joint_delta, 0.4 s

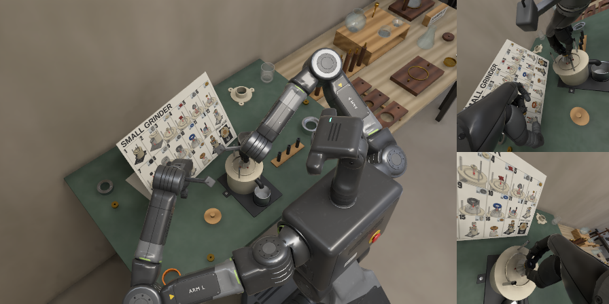R joints 125 6 -103 114 -92 98 -41, 388 3 970, 0 0 -100, 82 -58 0, 15, tips 13 31 124, 25 61 125, 6 62 125, -10 41 57, -21 41 52. L joints 76 68 -47 124 91 -78 10, 409 222 1002, 0 0 -100, -70 71 0, 30, tips 16 -16 107, 16 -78 108, 6 -44 74, -10 -40 66, -21 -39 60. Torso joints 230. Base. Camera -160 529 2078, 44 -37 -82, -65 -76 -1

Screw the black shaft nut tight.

R505452483418603549635485t506519494i497489497m500490496r500501499l500501499 L501500501501501499501501t500500500i500500500m500500500r500500500l500500500 B500500500
